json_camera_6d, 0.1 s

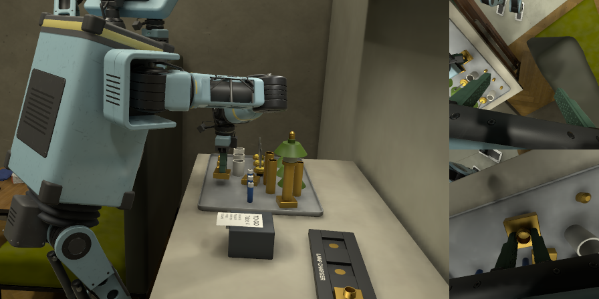R -5 63 1575, -4 96 27, 12 -27 96, 24. L -252 -312 1646, -4 96 28, -64 -24 73, 110. Base. Camera 1382, 4 -96 -28
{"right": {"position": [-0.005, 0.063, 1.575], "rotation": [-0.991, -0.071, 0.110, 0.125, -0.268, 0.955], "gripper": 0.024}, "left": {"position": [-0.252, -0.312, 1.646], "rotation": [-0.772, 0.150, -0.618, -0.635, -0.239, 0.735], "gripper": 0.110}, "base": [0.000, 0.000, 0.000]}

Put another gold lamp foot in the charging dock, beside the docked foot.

{"right": {"position": [-0.003, 0.024, 1.562], "rotation": [-0.991, -0.073, 0.109, 0.124, -0.268, 0.955], "gripper": 0.000}, "left": {"position": [-0.252, -0.312, 1.646], "rotation": [-0.772, 0.150, -0.618, -0.635, -0.239, 0.735], "gripper": 0.110}, "base": [0.000, 0.000, 0.000]}
